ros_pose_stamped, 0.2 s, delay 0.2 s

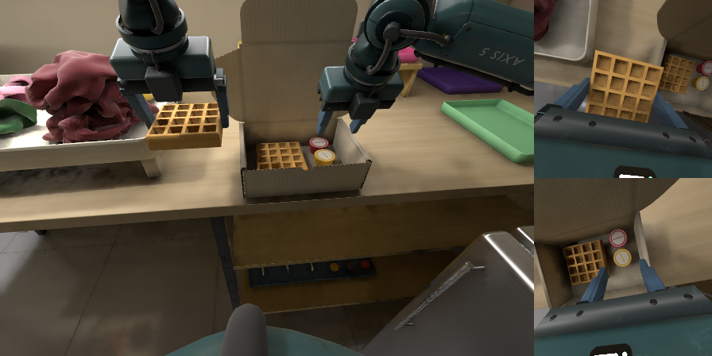R 501 -168 113, 41 1 -91, 3 -100 0, 55. L 464 96 155, 31 0 -95, 3 -100 0, 105. Base. Head -4 42. Camera 113 -5 339, 74 -5 -67, -7 -100 0
right_pose: {position: {x: 0.5011, y: -0.1683, z: 0.1126}, orientation: {x: -0.978, y: -0.013, z: -0.208, w: 0.003}}
right_gripper: {position: 0.0550}
left_pose: {position: {x: 0.4641, y: 0.0965, z: 0.1552}, orientation: {x: -0.988, y: -0.013, z: -0.157, w: 0.000}}
left_gripper: {position: 0.1048}
base: {forward: 0.0000, left: 0.0000, turn_left: 0.000}
head: {pan: -0.071, tilt: 0.732}

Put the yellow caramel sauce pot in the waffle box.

right_pose: {position: {x: 0.4388, y: -0.2072, z: 0.1424}, orientation: {x: -0.978, y: -0.005, z: -0.207, w: -0.002}}
right_gripper: {position: 0.0557}
left_pose: {position: {x: 0.4840, y: 0.0491, z: 0.1499}, orientation: {x: -0.987, y: -0.014, z: -0.157, w: 0.001}}
left_gripper: {position: 0.0998}
base: {forward: 0.0000, left: -0.0001, turn_left: 0.000}
